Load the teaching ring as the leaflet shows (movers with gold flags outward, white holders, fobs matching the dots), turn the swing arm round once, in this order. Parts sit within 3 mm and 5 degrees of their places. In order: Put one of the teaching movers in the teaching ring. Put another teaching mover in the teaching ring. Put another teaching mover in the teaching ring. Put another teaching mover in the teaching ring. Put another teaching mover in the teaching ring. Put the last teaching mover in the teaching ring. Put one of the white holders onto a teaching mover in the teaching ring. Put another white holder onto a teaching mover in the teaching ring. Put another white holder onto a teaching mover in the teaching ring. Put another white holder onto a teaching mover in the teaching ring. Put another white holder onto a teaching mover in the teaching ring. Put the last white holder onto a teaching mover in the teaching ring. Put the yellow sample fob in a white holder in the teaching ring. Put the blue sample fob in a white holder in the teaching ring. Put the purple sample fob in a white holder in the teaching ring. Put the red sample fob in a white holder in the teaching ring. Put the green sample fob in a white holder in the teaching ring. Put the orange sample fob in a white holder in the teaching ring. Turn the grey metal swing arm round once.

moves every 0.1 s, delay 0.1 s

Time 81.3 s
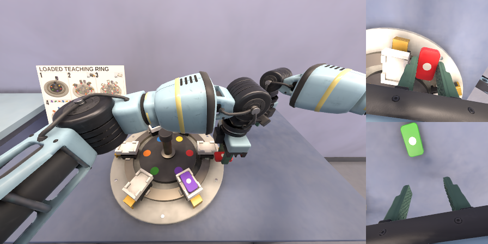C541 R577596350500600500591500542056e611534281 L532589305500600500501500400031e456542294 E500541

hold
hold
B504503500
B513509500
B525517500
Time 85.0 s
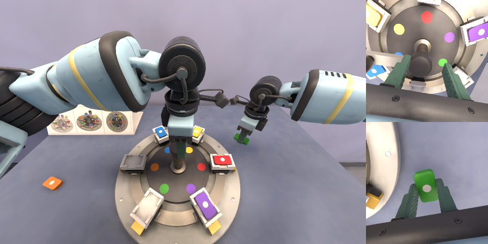C541 R556595328500600501558499582031e614529279 L493571301501600501491501400056e414529291 E500541

R459480463499473500500 L442510495499503501500
R457486463499472500500 L443513496500504500500
R455493463499471500500 L444514496500504500500
R454498464499471500500 L444515496499504501500
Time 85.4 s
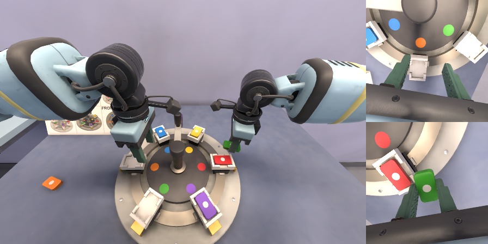C541 R537587312501600501519499598031e606525283 L468575299501600501486501401056e390534281 E500541

R453500465499471501500e468496517 L444516495500504501500
R452501466500471501500e463495517 L444516495500503501500
R451501467500471500500e458495517 L444515495500503500500
R451501468499471500500e454498516 L443515496500503500500
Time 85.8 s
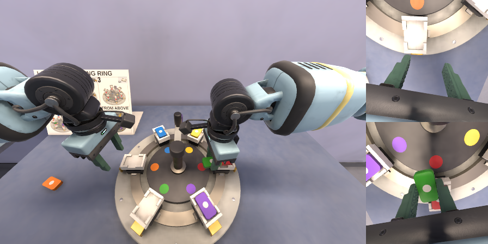C541 R519587298500600501480499598031e595524288 L446581297500600500481500402056e375538269 E500541

R450501470499471501500e452501514 L444515496500504501500
R450500471500471501500e449502511 L444515496499504501500
R451499472500472500500e448500507 L444515496499503500500
R454501474500474500500e449501503 L444515495500503500500
